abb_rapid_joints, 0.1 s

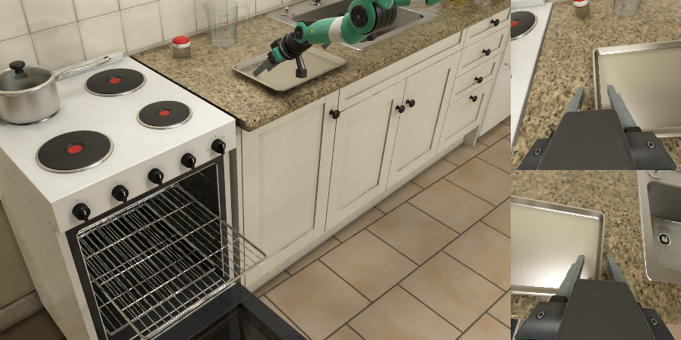R joints -22 0 77 -24 -43 31, 390 -114 978, 63 -4 -77, 3 -100 8, 44. L joints -5 -4 74 -11 -25 14, 395 187 969, 72 2 -69, 3 -100 0, 44. Torso joints 638. Base. Camera -672 1150 1643, 61 -53 -59, -66 -75 0
T_ROB_R: MoveAbsJ [-22.2,-0.2,77.2,-24.1,-43.1,31.3], vmax, fine, tool0;
T_ROB_R: g_MoveTo 44.0;
T_ROB_L: MoveAbsJ [-4.6,-4.1,74.2,-10.9,-24.7,14.3], vmax, fine, tool0;
T_ROB_L: g_MoveTo 44.0;
Set_torso [637.9];
Set_base [0.0,0.0,0.0];

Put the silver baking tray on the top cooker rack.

T_ROB_R: MoveAbsJ [-17.3,-3.0,73.8,-25.6,-28.6,33.8], vmax, fine, tool0;
T_ROB_L: MoveAbsJ [-5.0,-4.7,73.4,-13.5,-22.0,17.0], vmax, fine, tool0;
Set_base [0.0,0.1,0.0];
